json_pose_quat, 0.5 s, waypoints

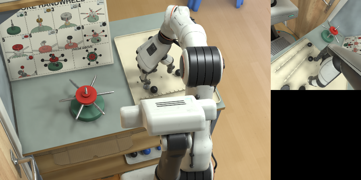R 529 -70 953, 4 -27 -96, -12 95 -27, 49, tips 21 17 177, 21 113 178, 9 62 105, -14 57 94, -30 56 84. Base. Camera -352 344 2333, 51 -19 -84, -30 -95 3
{"arm": {"position": [0.529, -0.070, 0.953], "rotation": [0.010, -0.063, 0.988, -0.138], "gripper": 0.049, "thumb": [0.021, 0.017, 0.177], "index": [0.021, 0.113, 0.178], "middle": [0.009, 0.062, 0.105], "ring": [-0.014, 0.057, 0.094], "little": [-0.030, 0.056, 0.084]}, "base": [0.000, 0.000, 0.000]}

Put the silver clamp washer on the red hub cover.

{"arm": {"position": [0.528, -0.046, 0.953], "rotation": [0.003, -0.066, 0.996, -0.060], "gripper": 0.030, "thumb": [0.022, 0.030, 0.159], "index": [0.024, 0.099, 0.156], "ring": [-0.014, 0.057, 0.093], "little": [-0.030, 0.056, 0.085]}}
